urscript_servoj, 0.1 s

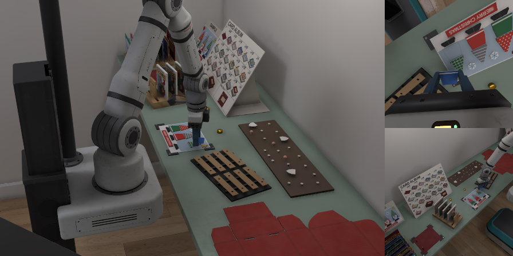R joints -41 31 126 -1 22 -115, 377 275 46, 2 0 -100, 39 92 1, 45. Torso joints 481. Base. Camera -109 -1360 1035, 24 84 -48, 96 -28 0
servoj([-0.7187, 0.5390, 2.2026, -0.0217, 0.3869, -2.0025])
rq_move(151)
set_torso([0.481])
set_base([0.000, 0.000, 0.0000])

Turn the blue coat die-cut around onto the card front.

servoj([-0.8104, 0.5388, 2.2209, 0.0063, 0.3771, -2.2159])
rq_move(155)
